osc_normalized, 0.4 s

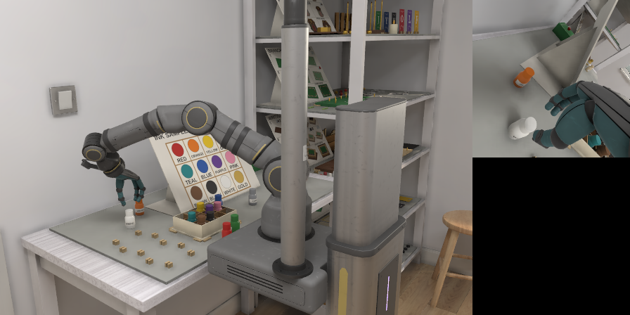R 538 133 99, -1 0 -100, -2 -100 0, 35, tips 12 16 104, 18 63 105, 4 63 105. Base. Camera -536 922 559, 62 -75 -25, -77 -63 -2

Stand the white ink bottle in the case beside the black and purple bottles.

[0.009, 0.004, -0.027, 0.000, 0.000, 0.004, 0.15, 0.000, 0.000, 0.000, 0.000, 0.000, 0.000, 0.000, 0.000, 0.000, 0.000, 0.000, 0.000]
